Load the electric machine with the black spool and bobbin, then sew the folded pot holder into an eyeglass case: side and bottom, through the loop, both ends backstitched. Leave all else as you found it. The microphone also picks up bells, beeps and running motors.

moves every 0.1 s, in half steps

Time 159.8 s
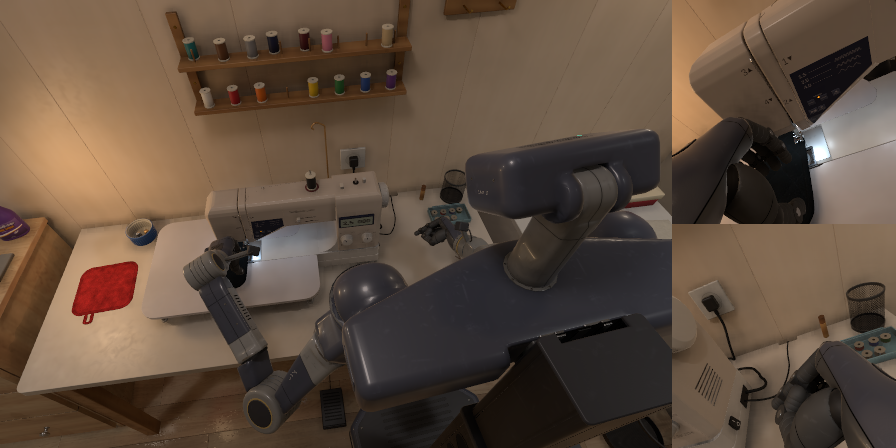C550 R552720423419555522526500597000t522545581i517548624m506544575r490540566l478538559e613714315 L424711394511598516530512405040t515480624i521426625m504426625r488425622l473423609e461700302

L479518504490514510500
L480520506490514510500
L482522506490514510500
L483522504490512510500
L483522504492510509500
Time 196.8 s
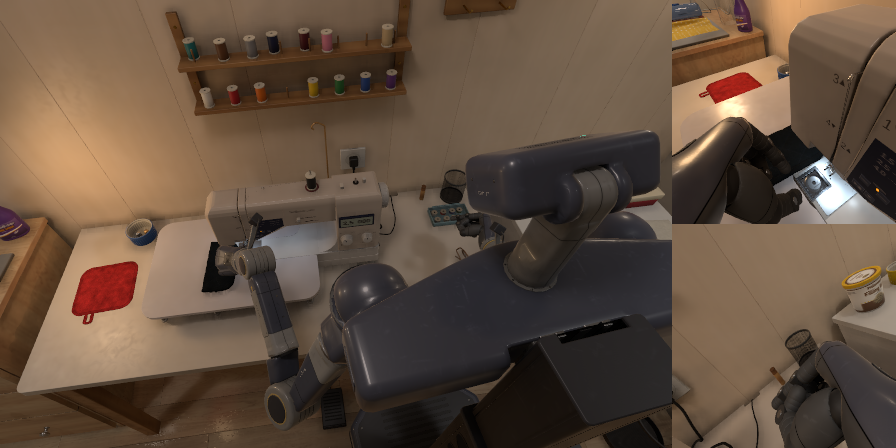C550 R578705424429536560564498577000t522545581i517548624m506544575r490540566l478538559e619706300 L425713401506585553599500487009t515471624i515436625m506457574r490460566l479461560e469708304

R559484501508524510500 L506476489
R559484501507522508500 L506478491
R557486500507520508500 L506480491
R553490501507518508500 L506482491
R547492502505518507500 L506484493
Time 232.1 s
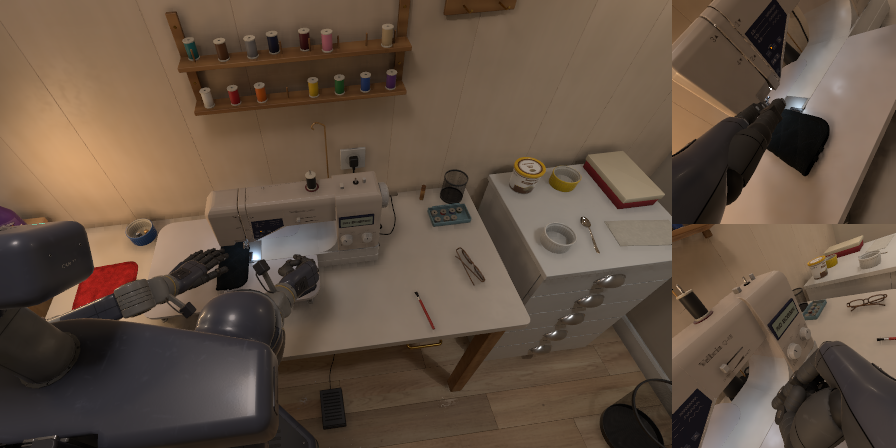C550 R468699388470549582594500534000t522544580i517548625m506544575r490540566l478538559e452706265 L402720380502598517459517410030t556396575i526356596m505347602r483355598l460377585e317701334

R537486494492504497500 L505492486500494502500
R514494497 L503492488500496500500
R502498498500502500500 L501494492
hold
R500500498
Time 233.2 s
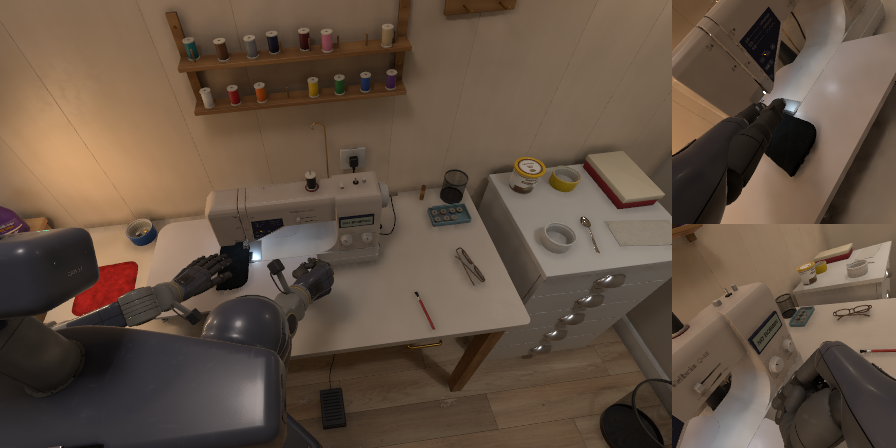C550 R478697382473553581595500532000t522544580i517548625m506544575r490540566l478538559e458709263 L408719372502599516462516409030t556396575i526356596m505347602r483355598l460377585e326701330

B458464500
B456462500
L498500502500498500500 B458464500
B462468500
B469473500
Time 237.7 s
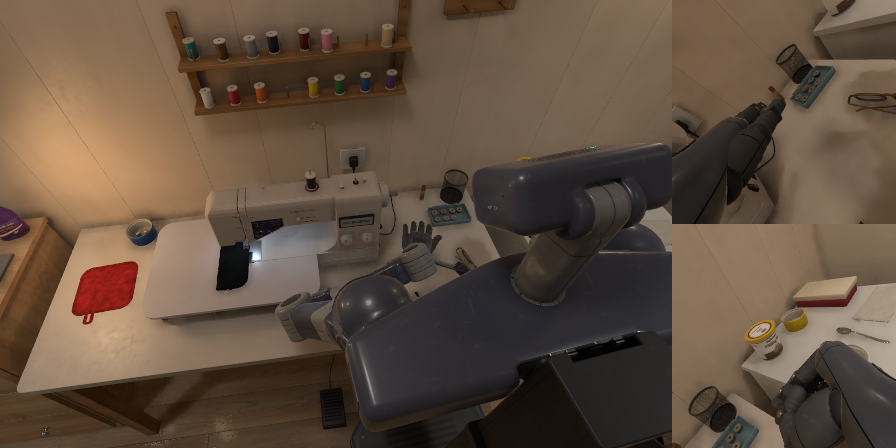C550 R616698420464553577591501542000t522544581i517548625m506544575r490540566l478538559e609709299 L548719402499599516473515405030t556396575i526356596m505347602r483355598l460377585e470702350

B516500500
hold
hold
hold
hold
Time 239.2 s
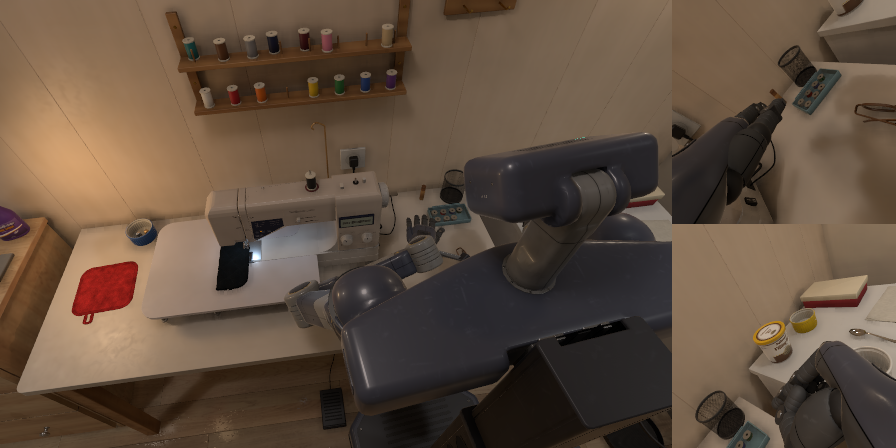C550 R615697428463552577591501542000t522544580i517548625m506544575r490540566l478538559e609713310 L554720407499599517475516404030t556396575i526356596m505347602r483355598l460377585e476703358

R504494536 L549516509500492500500
R504492538 L551520511500492500500e550498533
R506490538 L555524512500492500500e552494534
R506488540 L556526514500490500500
R506486540 L556532516498490500500
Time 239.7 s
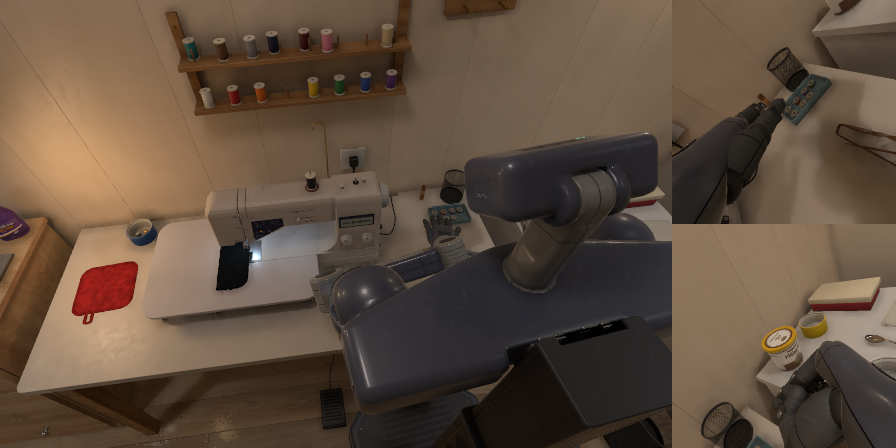C550 R617695439464552577591501542000t522544580i517548625m506544575r490540566l478538559e609720328 L568726411497599515484515402030t556396575i526356596m505347602r483355598l460377585e491703367

R507486541 L555536518500490500500
R510482537 L551538521500492500500
R513478534 L545538520500494500500
R516476528 L540542521e532492511
R521474525 L536544522e526492510
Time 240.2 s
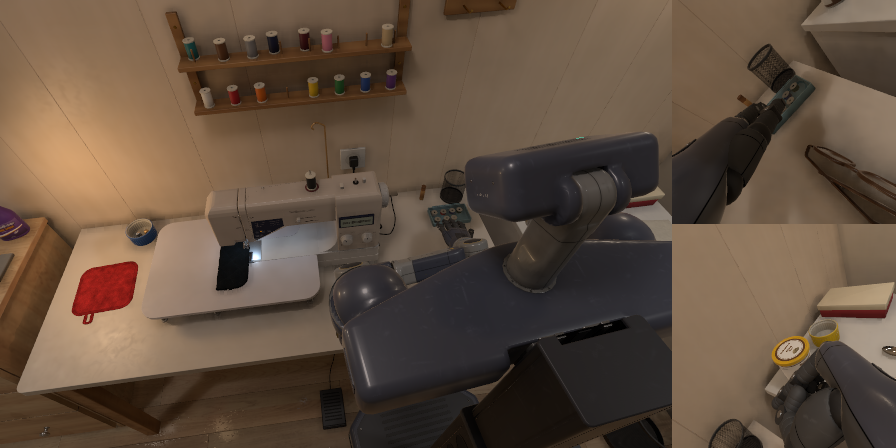C550 R619691449463552577591501542000t522544580i517548625m506544575r490540566l478538559e610721345 L581736416495599514490513401030t556396575i526356596m505347602r483355598l460377585e504701371

R524470522 L530546521e525496506
R522468519 L527544518
R521470515 L523542517
R520472511 L519540514
R519474508 L513538513
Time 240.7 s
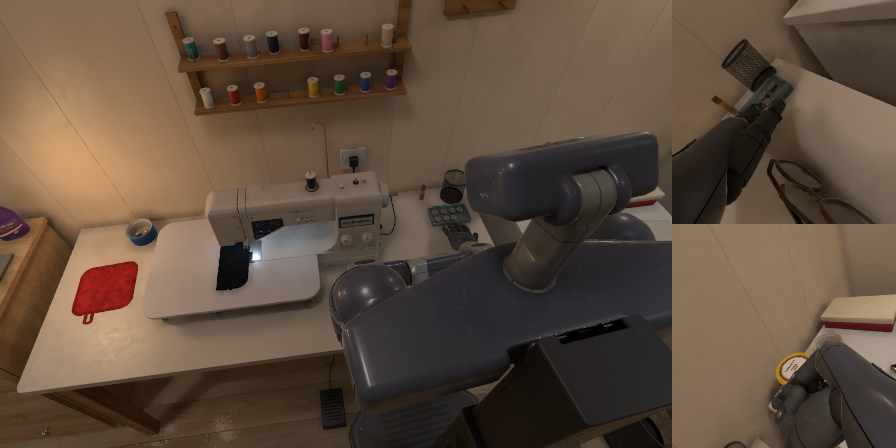C550 R626684455463552577591501543000t522544580i517548625m506544575r490540566l478538559e612720359 L589749423495599514490513401030t556396575i526356596m505347602r483355598l460377585e512701372

R519476508 L510532512
R509486504 L505518505
R502494498 L502504500
hold
hold
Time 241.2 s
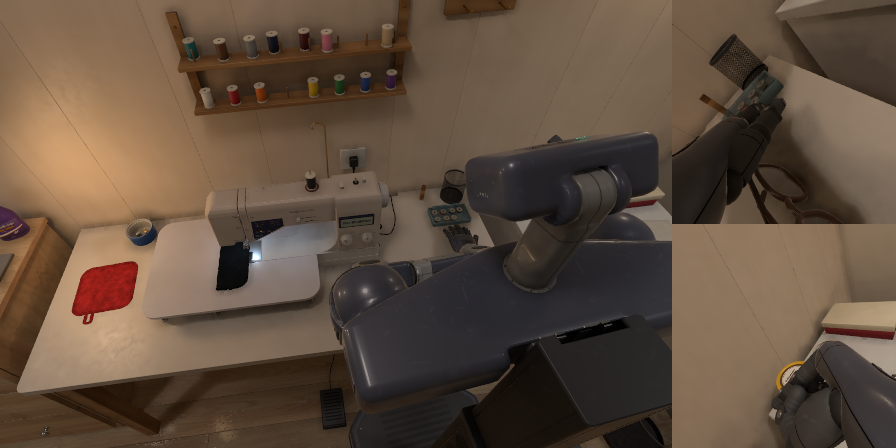C550 R629680456464552577591501542000t522544580i517548625m506544575r490540566l478538559e613719363 L591755425496599514490514401030t556396575i526356596m505347602r483355598l460377585e514701372

hold
hold
R497498497 L497498497
R495498497
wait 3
L500500500
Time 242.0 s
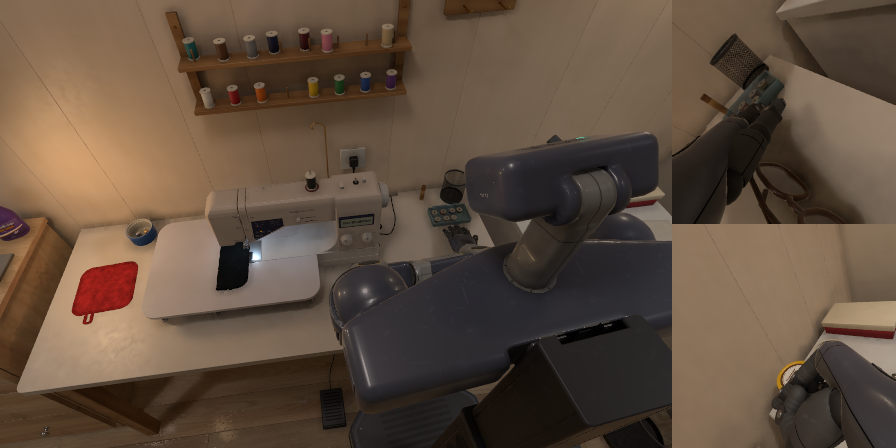C550 R629680456464552577591501542000t522544580i517548625m506544575r490540566l478538559e613719363 L591755425496599514490514401030t556396575i526356596m505347602r483355598l460377585e514701372

L499506504
L497510505
L497510505
L499508504
L499504506
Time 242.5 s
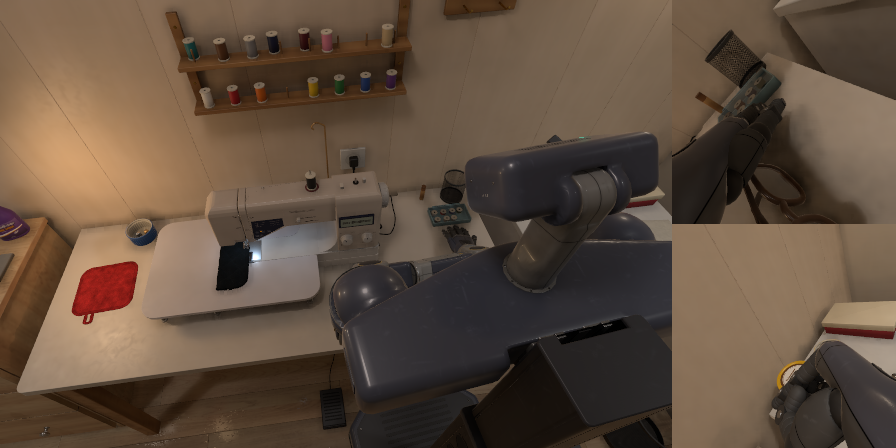C550 R629680456464552577591501542000t522544580i517548625m506544575r490540566l478538559e613719363 L591758426496599514490514401030t556396575i526356596m505347602r483355598l460377585e514701372

L496500507
L498498508
L499498506
L499500506
L497500505
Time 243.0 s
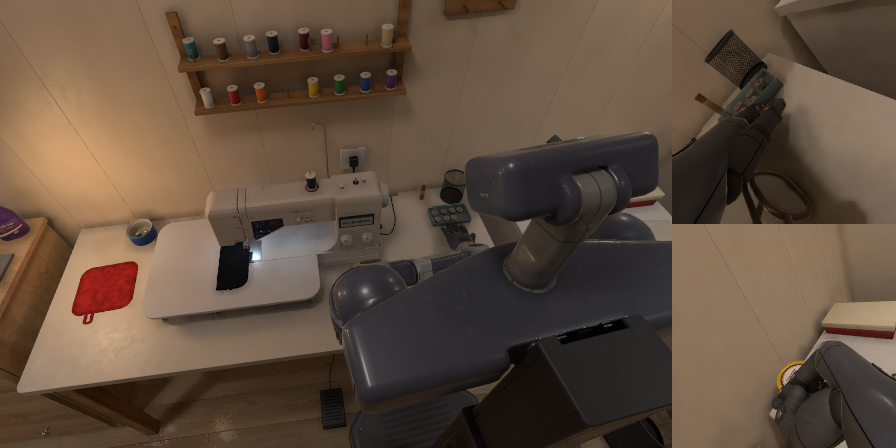C550 R629680456464552577591501542000t522544580i517548625m506544575r490540566l478538559e613719363 L590758429496599514490514401030t556396575i526356596m505347602r483355598l460377585e515700372

L497498505
L499498506
L499498504
hold
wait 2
L498496498
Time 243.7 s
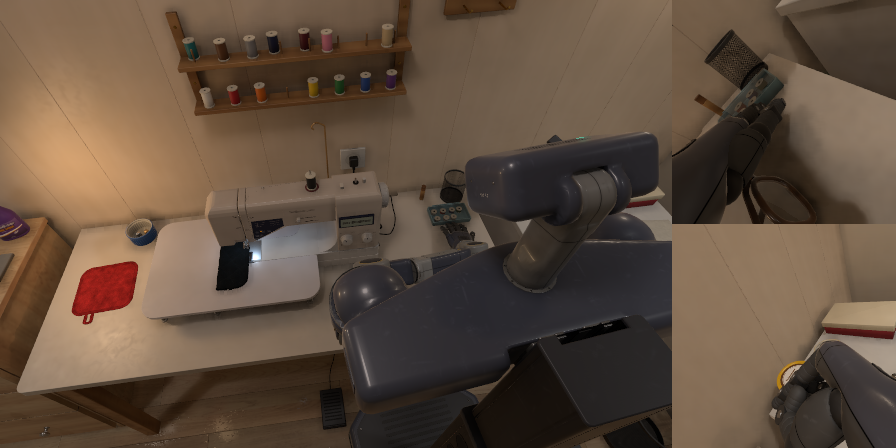C550 R629680456464552577591501542000t522544580i517548625m506544575r490540566l478538559e613719363 L590757430496599514490514401030t556396575i526356596m505347602r483355598l460377585e515700373

L497492497
L497492497e495494505
L498492498
L498492500
L500492500
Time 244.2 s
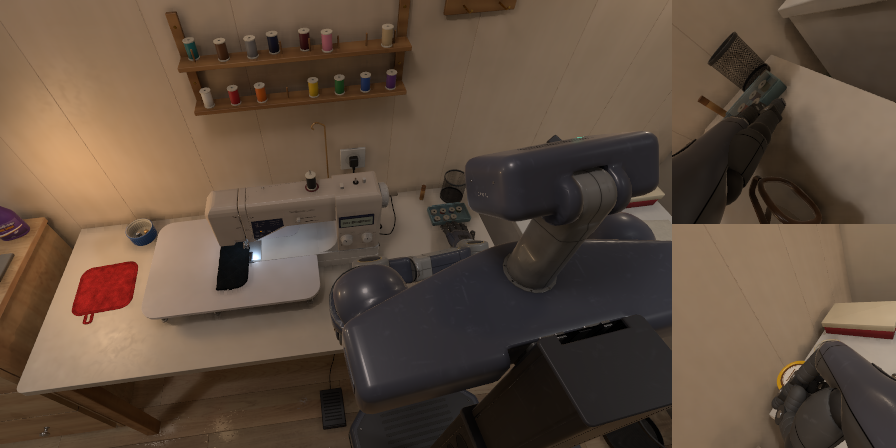C550 R629680456464552577591501542000t522544580i517548625m506544575r490540566l478538559e613719363 L590756430496599514490514401030t556396575i526356596m505347602r483355598l460377585e514699373

L500492500
L498490498
L498490498
L498492500
L500492500
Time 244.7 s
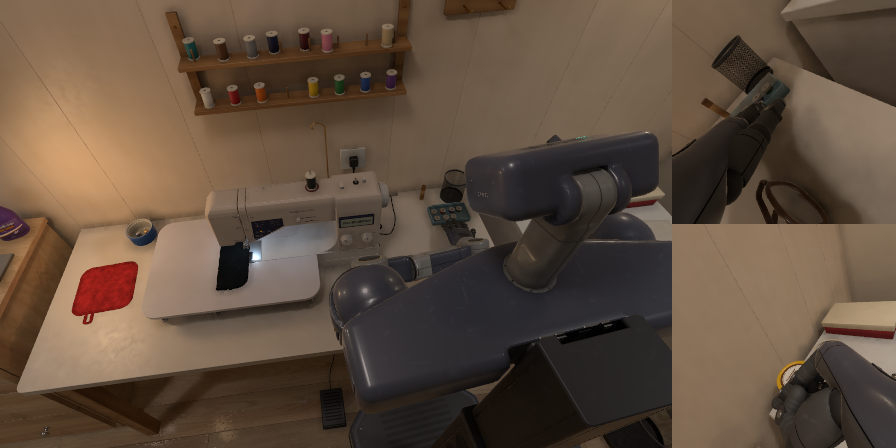C550 R629680456464552577591501542000t522544580i517548625m506544575r490540566l478538559e613719363 L590754430496599514490514401030t556396575i526356596m505347602r483355598l460377585e514699374

L500492500
L500492498
L498492500
L498492500
L498494500
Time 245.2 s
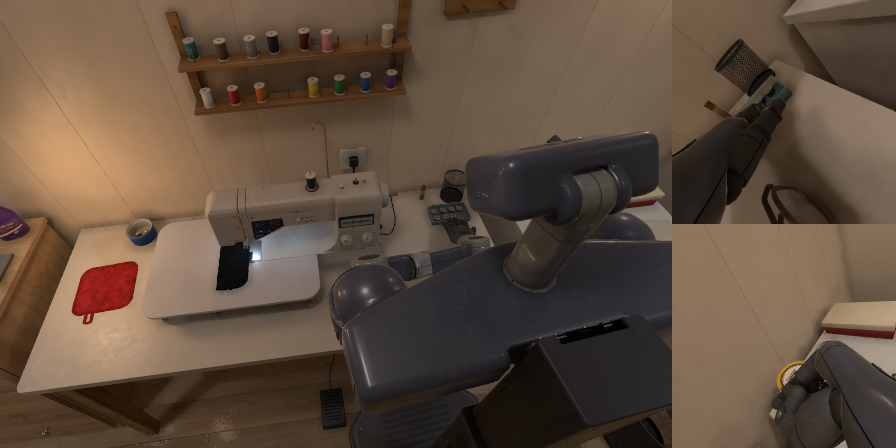C550 R629680456464552577591501542000t522544580i517548625m506544575r490540566l478538559e613719363 L590752431496599514490514401030t556396575i526356596m505347602r483355598l460377585e514698374

hold
hold
hold
L500496500
L499492504
L499490504
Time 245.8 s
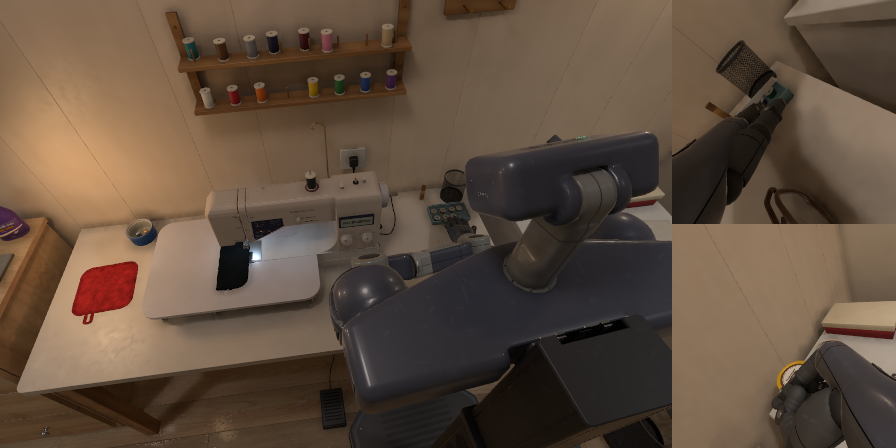C550 R629680456464552577591501542000t522544580i517548625m506544575r490540566l478538559e613719363 L590751432496599514490514401030t556396575i526356596m505347602r483355598l460377585e514698374

L497490503
L497488503
L497488505
L499488504
L499488504
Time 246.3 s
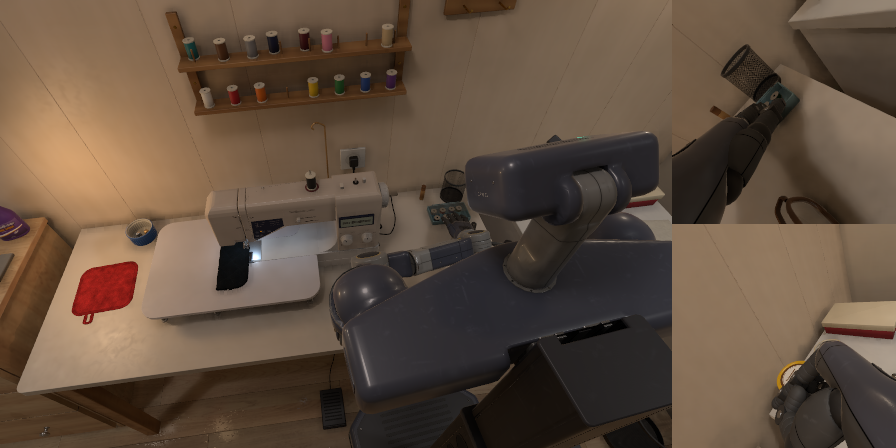C550 R629680456464552577591501542000t522544580i517548625m506544575r490540566l478538559e613719363 L590748433496599514490514401030t556396575i526356596m505347602r483355598l460377585e514697375

L499488504
L497490503
L497490503
L497490503
L499490504
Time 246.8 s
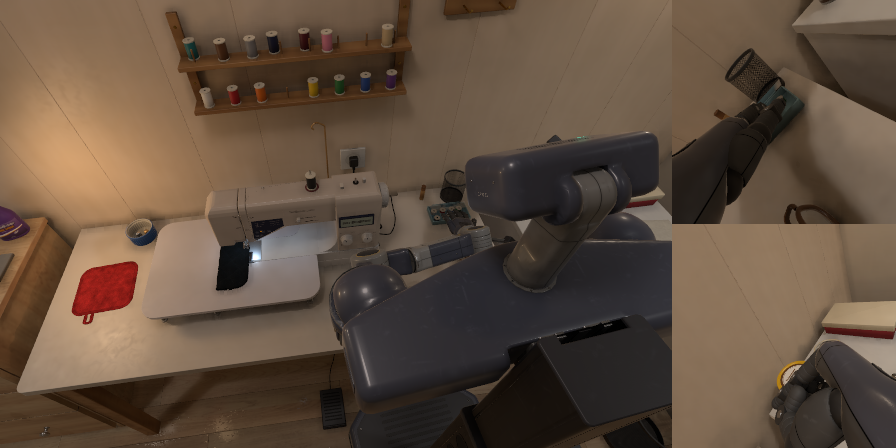C550 R629680456464552577591501542000t522544580i517548625m506544575r490540566l478538559e613719363 L590746435496599514490514401030t556396575i526356596m505347602r483355598l460377585e514696376

L499490504
L499490506
L497490505
L497490505
L499490506
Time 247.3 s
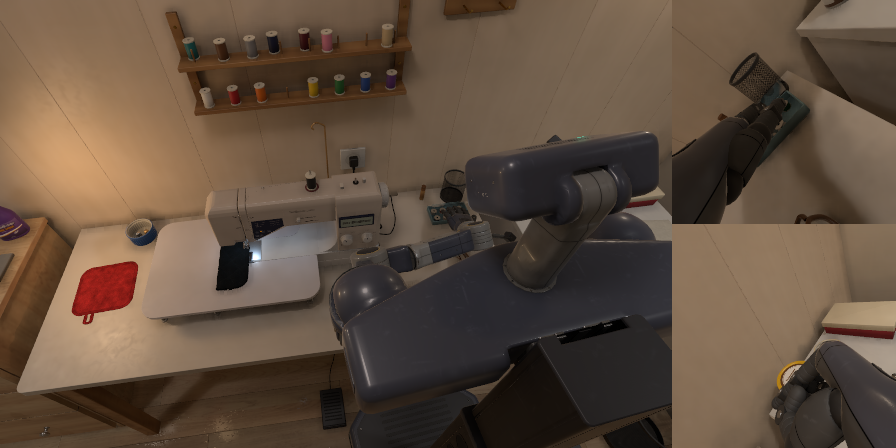C550 R629680456464552577591501542000t522544580i517548625m506544575r490540566l478538559e613719363 L590743437496599514490514401030t556396575i526356596m505347602r483355598l460377585e514695377

L499490504
L499492504
L499492506
L498490508
L496490507
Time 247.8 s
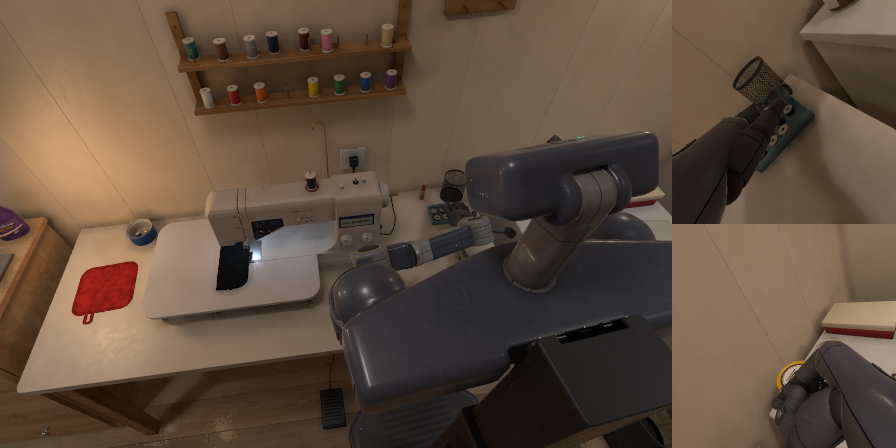C550 R629680456464552577591501542000t522544580i517548625m506544575r490540566l478538559e613719363 L590742439496599514490514401030t556396575i526356596m505347602r483355598l460377585e514694378

L496492507
L496494507
L499494506
Le499492506
hold
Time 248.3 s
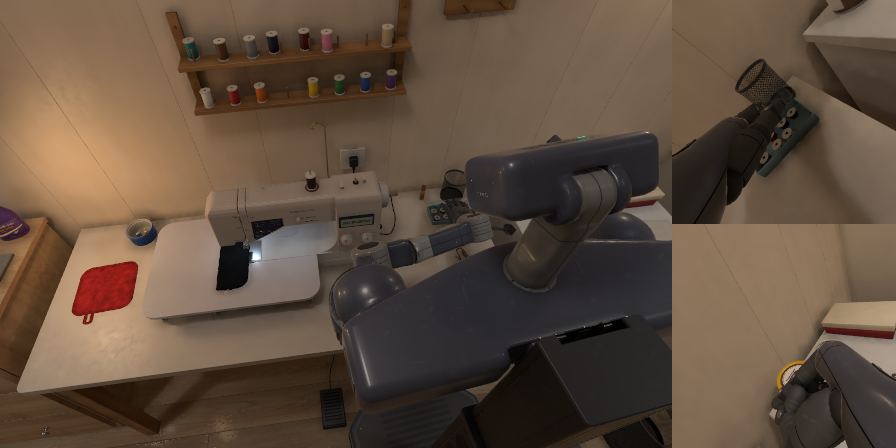C550 R629680456464552577591501542000t522544580i517548625m506544575r490540566l478538559e613719363 L589740441496599514490514401030t556396575i526356596m505347602r483355598l460377585e514692379

hold
L498496500
L498494502
L497494505
L496494507
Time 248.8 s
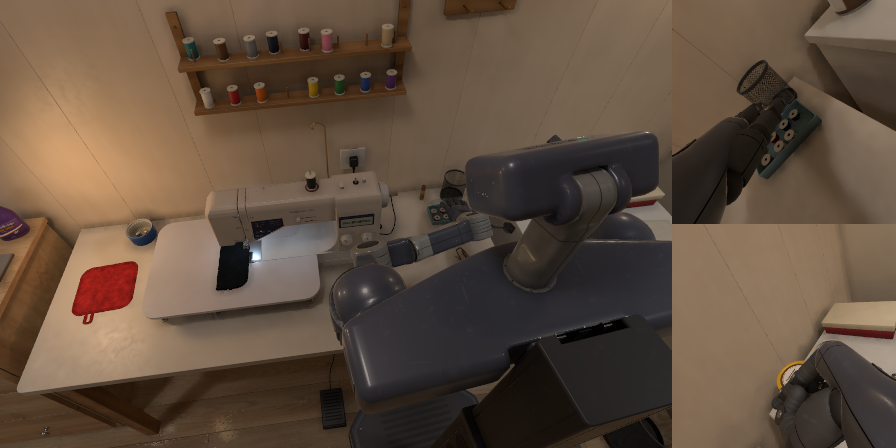C550 R629680456464552577591501542000t522544580i517548625m506544575r490540566l478538559e613719363 L589739442496599514490514401030t556396575i526356596m505347602r483355598l460377585e514692380

L496492509
L496494509
L496494507
L496494507
L496496507
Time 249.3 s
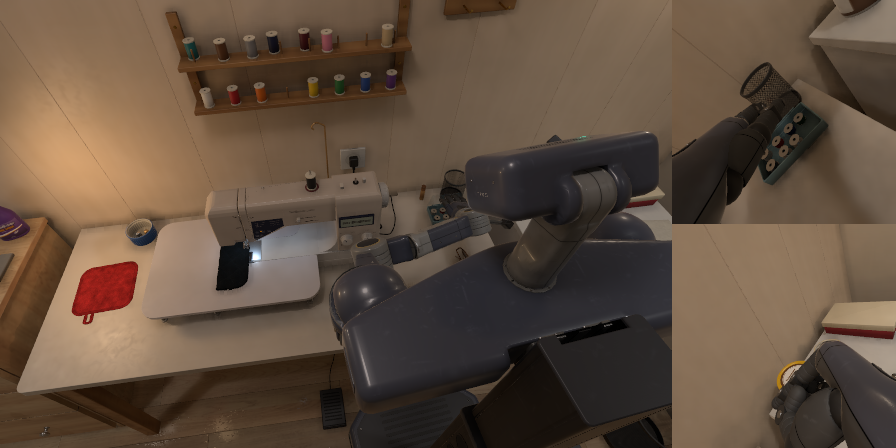C550 R629680456464552577591501542000t522544580i517548625m506544575r490540566l478538559e613719363 L588738444496599514490514401030t556396575i526356596m505347602r483355598l460377585e514691380

L498498508
L498496510
L498496510
L498498510
L498498508
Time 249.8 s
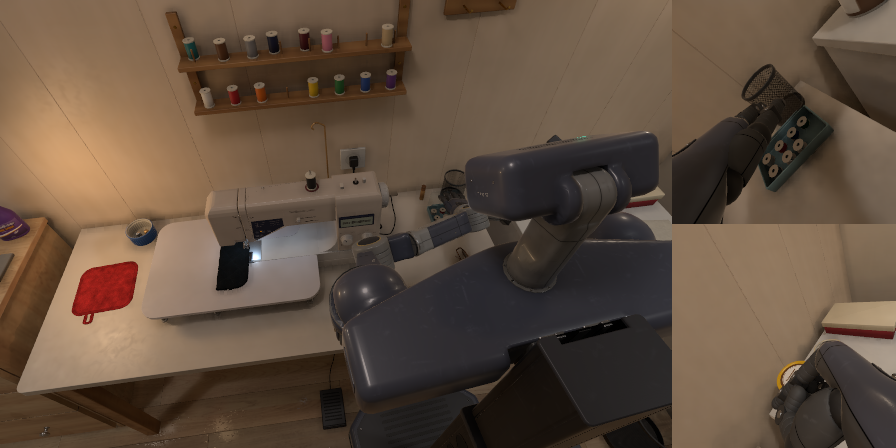C550 R629680456464552577591501542000t522544580i517548625m506544575r490540566l478538559e613719363 L588738448496599514490514401030t556396575i526356596m505347602r483355598l460377585e515690381

L496500507
L498500508
L498498508
L498498508
hold
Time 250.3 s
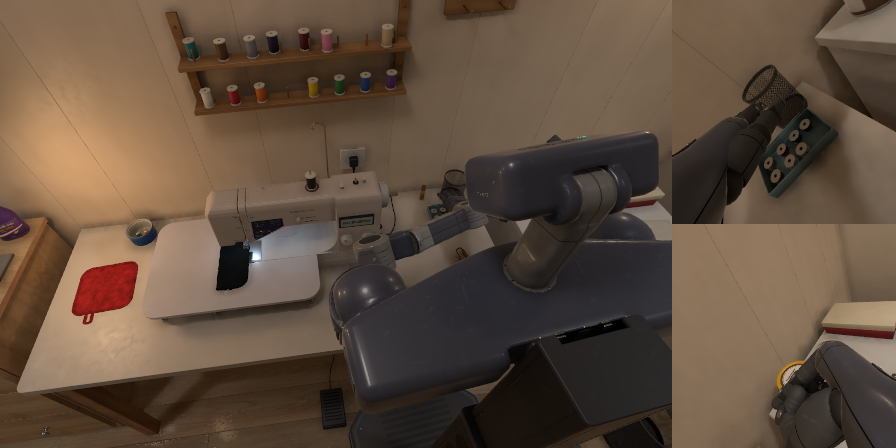C550 R629680456464552577591501542000t522544580i517548625m506544575r490540566l478538559e613719363 L588738450495599514490514401030t556396575i526356596m505347602r483355598l460377585e516689382

hold
hold
L500498490
L500498484
L500500482
L500500482
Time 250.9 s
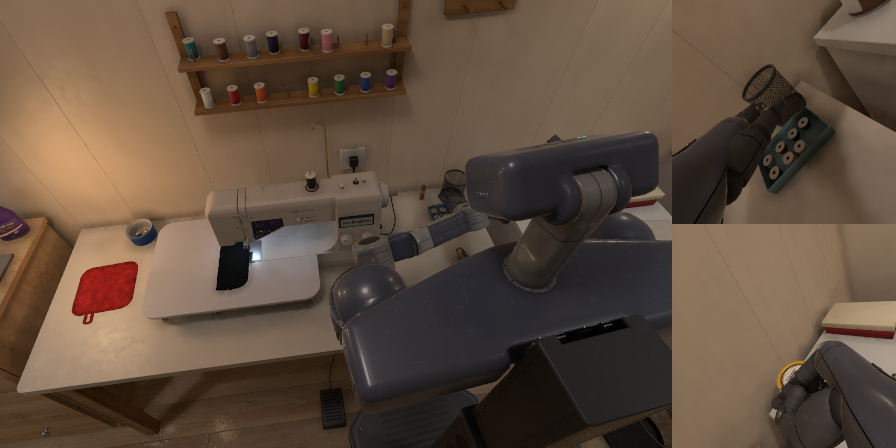C550 R629680456464552577591501542000t522544580i517548625m506544575r490540566l478538559e613719363 L588738448496599514490514401030t556396575i526356596m505347602r483355598l460377585e515690381

L500500482
L500500482
L500498482
L498498483
L498498489
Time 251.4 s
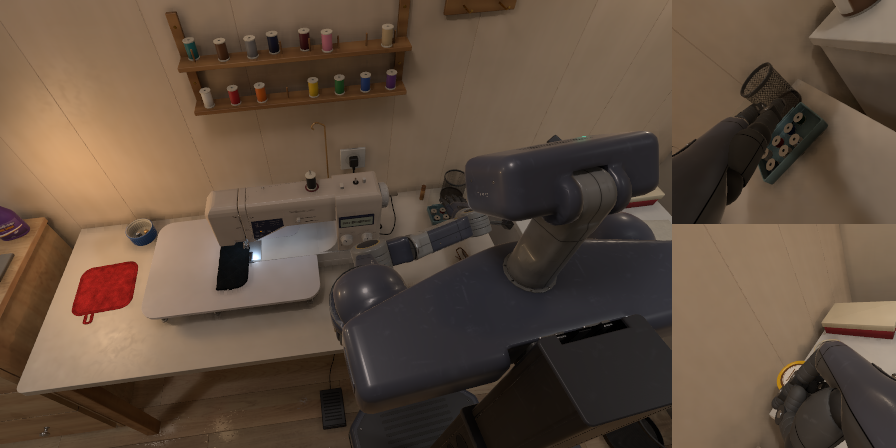C550 R629680456464552577591501542000t522544580i517548625m506544575r490540566l478538559e613719363 L588738444496599514490514401030t556396575i526356596m505347602r483355598l460377585e514692380

hold
hold
L495482485e489496504
L492466472e483496504
L490462473
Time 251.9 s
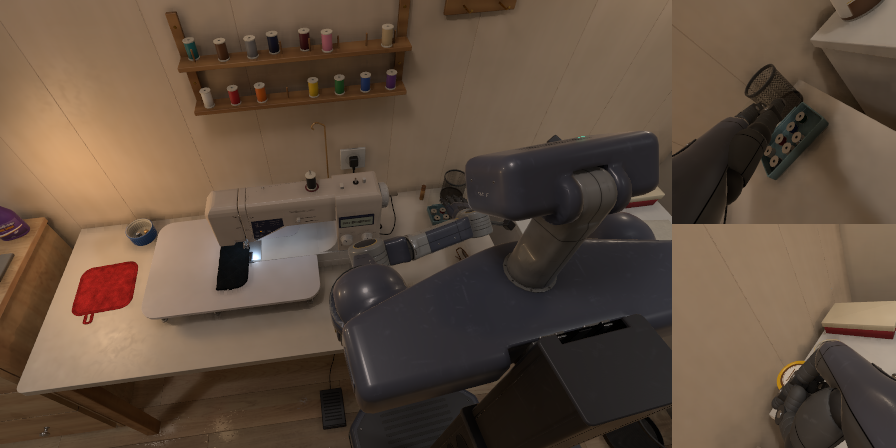C550 R629680456464552577591501542000t522544580i517548625m506544575r490540566l478538559e613719363 L588735440496599515490514401030t556396575i526356596m505347602r483355598l460377585e512691380

R498498498 L490466479500504502500
L490474488499510506500
L489480495500516510500
L488482499499520512500
L487482501499524514500
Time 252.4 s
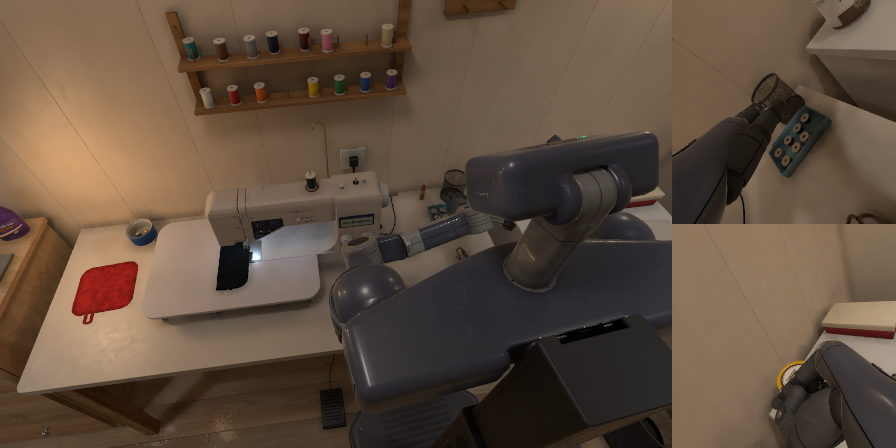C550 R629680457464552577591501542000t522544580i517548625m506544575r490540566l478538559e613719363 L585728438491598515478512403030t556396575i526356596m505347602r483355598l460377585e508690381

L487482505499524514500
L488484508499524514500
L489486512501524515500
L490488516501524513500e489478514
L491490521499520512500
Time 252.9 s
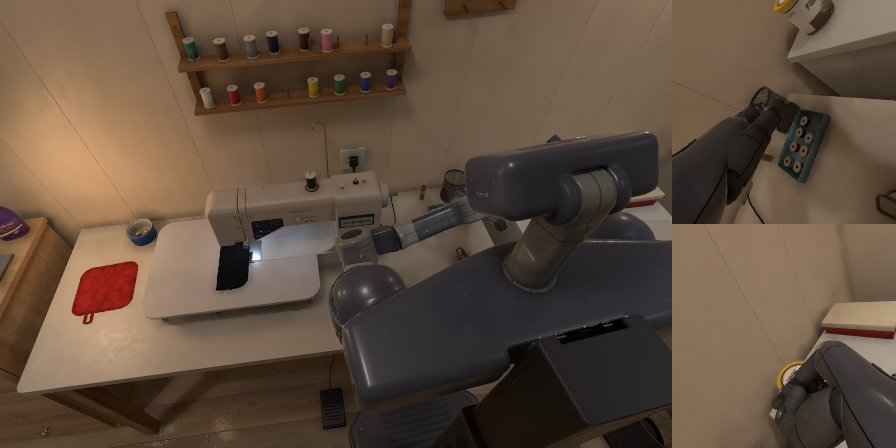C550 R629680456464552577591501542000t522544580i517548625m506544575r490540566l478538559e613719363 L582724441481597518455507411030t556396575i526356596m505347602r483355598l460377585e505685384

L491494523499518512500
L493494523500518510500
L491496525500516508500
L494496527501514506500
L496498526501512506500
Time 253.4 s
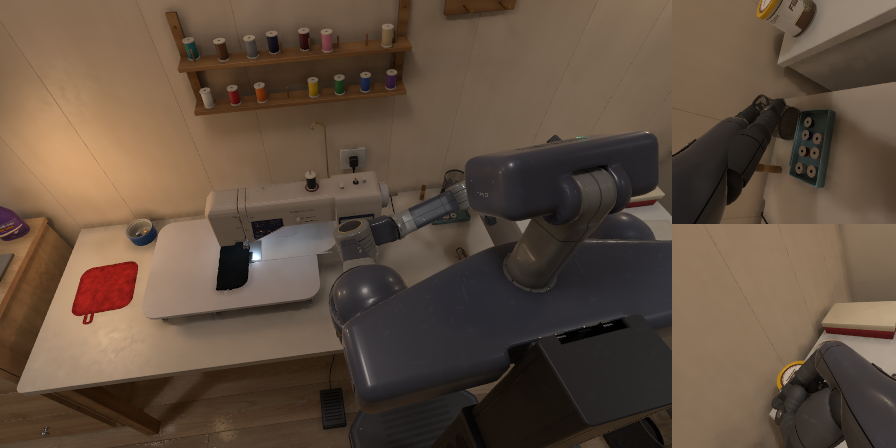C550 R629680456464552577591501542000t522544580i517548625m506544575r490540566l478538559e613719363 L579723449475594521441502420030t556396575i526356596m505347602r483355598l460377585e504681387

L497498514499508504500
hold
hold
L498498498
Li500500501
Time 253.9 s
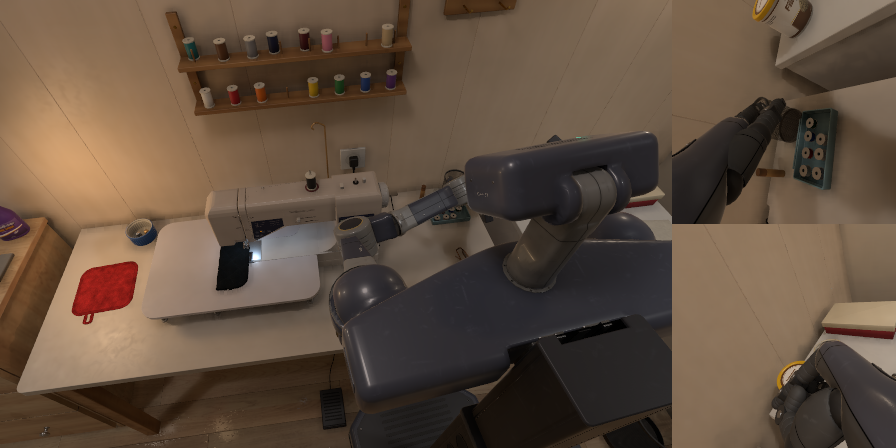C550 R629680456464552577591501542000t522544580i517548625m506544575r490540566l478538559e613719363 L579723451474594521438500422030t556396575i526356596m505347602r483355598l460377585e505680387

Lt510508504i498505506m499508507r500501501
Lt522533520i494516516m499542523r500520514l500508507
Lt514562538i491529522m500589510r503571519l506543519
Lt479584544i491529519m502593470r507597485l515575500
Lt441584529i495522512m502560453r507574451l516568470
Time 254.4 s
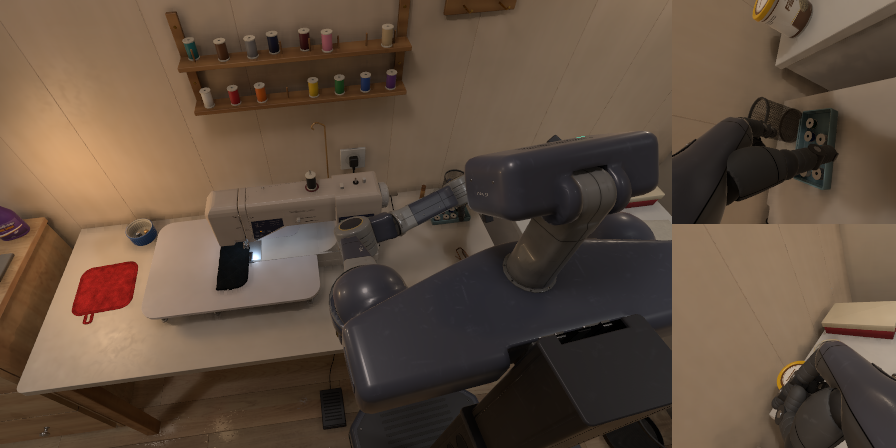C550 R629680456464552577591501542000t522544580i517548625m506544575r490540566l478538559e613719363 L579723451474594521438500422031t571456613i517384619m504438612r486430614l473424603e505680387

Lt446554511l505538460
Lt469528498l505509474
Lt489509497m500501494r500500494l504501493
Lt496504499l502499496
Lm500500497
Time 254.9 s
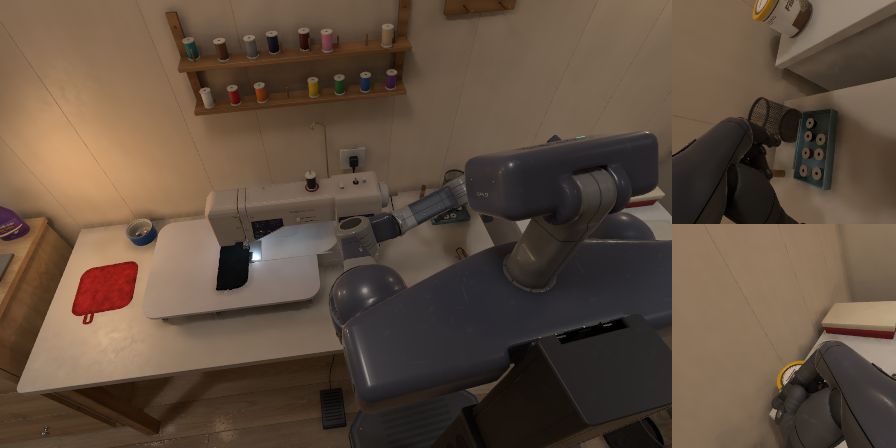C550 R629680456464552577591501542000t522544580i517548625m506544575r490540566l478538559e613719363 L579723451474594521438500422071t516512623i515396624m506457575r490459566l478461561e505680387

Lt499490501i500505501
L497504503t499483502i499512501
L496508507t500485501i500511500
L496510509t500488500i500507499
L495510511t500489499i500508499
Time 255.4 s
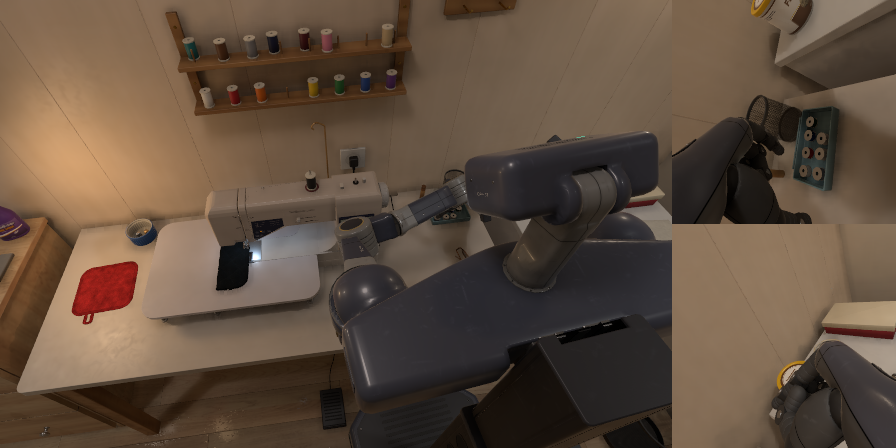C550 R629680456464552577591501542000t522544580i517548625m506544575r490540566l478538559e613719363 L579725453474594521438500422046t515494625i515410625m506457574r490460566l479461560e505680387

L495512511t500487500i500512500
L497514512t500488500i500512500
L497518514502500500500t500490500i500512500
L497520514t500492500i500512500
L497520512t500501500i500503500l500500499
